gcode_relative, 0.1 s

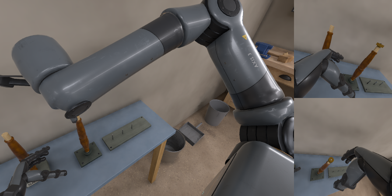R 515 29 359, 0 0 -100, 75 -67 0, 70, tips 17 3 123, 28 90 125, 6 90 125, -13 40 67. L 533 150 161, 11 -86 -51, -99 -13 0, 96, tips 17 13 122, 29 -106 123, 6 -107 125, -18 -107 121. Base. Camera 156 132 676, 51 -59 -63, -70 -71 9

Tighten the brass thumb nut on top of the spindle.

M2
